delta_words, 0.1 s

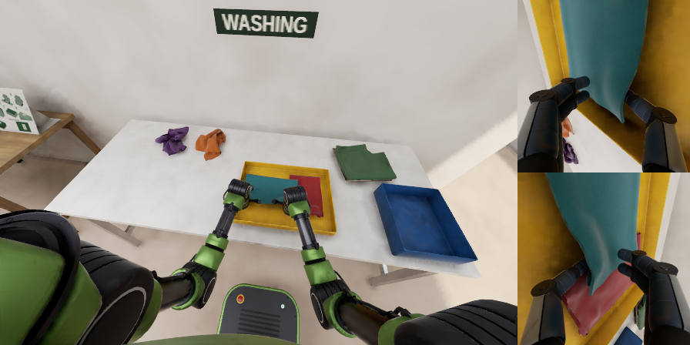R 157 811 457, 12 72 69, 12 -70 71, 40, tips 0 -30 146, 12 28 147, -12 28 146. L -53 820 491, 17 72 68, -18 70 -69, 40, tips 0 29 145, 12 -28 146, -12 -28 147. Base. Head 8 52. Camera 861, 0 79 61, 100 0 0

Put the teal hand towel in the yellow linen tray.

R left 3 down 1 near 12 open 1t500500500m500500500 L left 2 near 12t500500500i500500500m500500500
